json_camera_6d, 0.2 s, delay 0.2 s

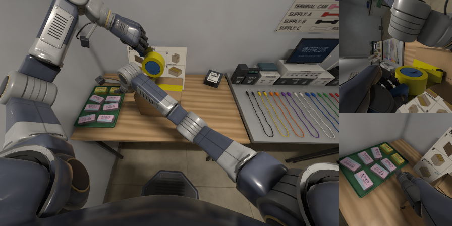R -240 -49 612, -18 78 59, -38 -61 69, 28, tips 56 104 74, 27 144 97, 4 150 106, -17 145 98, -40 123 86. L -124 -284 500, 28 -7 96, -87 -45 22, 14, tips 26 -28 124, 23 -63 126, 4 -52 123, -11 -42 115, -20 -40 100. Base. Head 3 56. Camera 1435, 0 -56 -83
{"right": {"position": [-0.240, -0.049, 0.612], "rotation": [-0.906, 0.100, -0.411, -0.381, -0.613, 0.692], "gripper": 0.028, "thumb": [0.056, 0.104, 0.074], "index": [0.027, 0.144, 0.097], "middle": [0.004, 0.150, 0.106], "ring": [-0.017, 0.145, 0.098], "little": [-0.040, 0.123, 0.086]}, "left": {"position": [-0.124, -0.284, 0.500], "rotation": [-0.413, 0.891, 0.188, -0.868, -0.448, 0.216], "gripper": 0.014, "thumb": [0.026, -0.028, 0.124], "index": [0.023, -0.063, 0.126], "middle": [0.004, -0.052, 0.123], "ring": [-0.011, -0.042, 0.115], "little": [-0.020, -0.040, 0.100]}, "base": [0.000, 0.000, 0.000], "head": [0.060, 0.978]}

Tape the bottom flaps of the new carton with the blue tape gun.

{"right": {"position": [-0.200, -0.046, 0.611], "rotation": [-0.906, 0.101, -0.410, -0.380, -0.617, 0.689], "gripper": 0.028, "thumb": [0.056, 0.104, 0.074], "index": [0.027, 0.143, 0.097], "middle": [0.004, 0.152, 0.102], "ring": [-0.018, 0.147, 0.096], "little": [-0.040, 0.122, 0.085]}, "left": {"position": [-0.095, -0.281, 0.496], "rotation": [-0.410, 0.892, 0.190, -0.868, -0.445, 0.218], "gripper": 0.000, "thumb": [0.015, -0.064, 0.108], "index": [0.022, -0.045, 0.120], "middle": [0.005, -0.041, 0.117], "ring": [-0.009, -0.034, 0.110], "little": [-0.020, -0.040, 0.100]}, "base": [0.000, 0.000, 0.000], "head": [0.061, 0.978]}
